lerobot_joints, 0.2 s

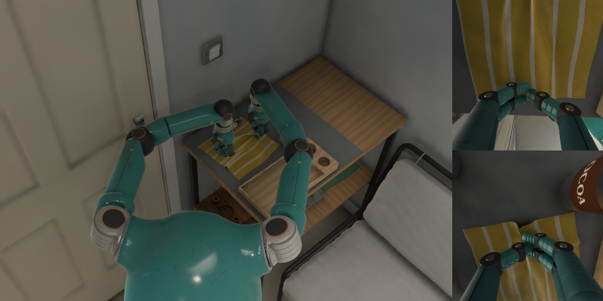R joints 102 37 -64 47 -99 92 -12, 663 -168 30, 0 0 -100, -74 -67 0, 0, tips 0 2 139, 12 0 142, -12 0 142. L joints 109 23 -72 64 -93 90 -74, 556 -47 32, 1 0 -100, -74 -68 0, 0, tips 0 7 142, 12 -5 144, -12 -8 145. Torso joints 417. Base. Camera -665 -126 1604, 62 4 -79, 6 -100 1
{"right_j1.pos": 101.9, "right_j2.pos": 37.0, "right_j3.pos": -63.6, "right_j4.pos": 46.5, "right_j5.pos": -98.6, "right_j6.pos": 92.4, "right_j7.pos": -11.9, "right_grip.pos": 0, "right_thumb_x.pos": 0.0, "right_thumb_y.pos": 2.1, "right_thumb_z.pos": 139.4, "right_index_x.pos": 11.5, "right_index_y.pos": -0.3, "right_index_z.pos": 142.3, "right_middle_x.pos": -11.5, "right_middle_y.pos": -0.1, "right_middle_z.pos": 142.4, "left_j1.pos": 108.6, "left_j2.pos": 23.2, "left_j3.pos": -72.4, "left_j4.pos": 64.3, "left_j5.pos": -93.2, "left_j6.pos": 89.9, "left_j7.pos": -73.6, "left_grip.pos": 0, "left_thumb_x.pos": 0.0, "left_thumb_y.pos": 6.6, "left_thumb_z.pos": 142.1, "left_index_x.pos": 11.5, "left_index_y.pos": -4.6, "left_index_z.pos": 143.8, "left_middle_x.pos": -11.5, "left_middle_y.pos": -8.4, "left_middle_z.pos": 144.6, "t1.pos": 417.4, "forward.pos": 0.0, "left.pos": 0.0, "turn_left.pos": 0.0}

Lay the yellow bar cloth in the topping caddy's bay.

{"right_j1.pos": 102.0, "right_j2.pos": 37.1, "right_j3.pos": -63.5, "right_j4.pos": 46.7, "right_j5.pos": -98.6, "right_j6.pos": 92.5, "right_j7.pos": -11.8, "right_grip.pos": 0, "right_thumb_x.pos": 0.0, "right_thumb_y.pos": 18.7, "right_thumb_z.pos": 127.5, "right_index_x.pos": 11.5, "right_index_y.pos": -13.8, "right_index_z.pos": 134.0, "right_middle_x.pos": -11.5, "right_middle_y.pos": -14.6, "right_middle_z.pos": 134.4, "left_j1.pos": 108.8, "left_j2.pos": 23.1, "left_j3.pos": -72.3, "left_j4.pos": 64.1, "left_j5.pos": -93.1, "left_j6.pos": 90.1, "left_j7.pos": -73.6, "left_grip.pos": 27, "left_thumb_x.pos": 0.0, "left_thumb_y.pos": 29.5, "left_thumb_z.pos": 145.1, "left_index_x.pos": 11.5, "left_index_y.pos": -27.6, "left_index_z.pos": 146.8, "left_middle_x.pos": -11.5, "left_middle_y.pos": -28.4, "left_middle_z.pos": 146.6, "t1.pos": 417.4, "forward.pos": 0.0, "left.pos": 0.0, "turn_left.pos": 0.0}
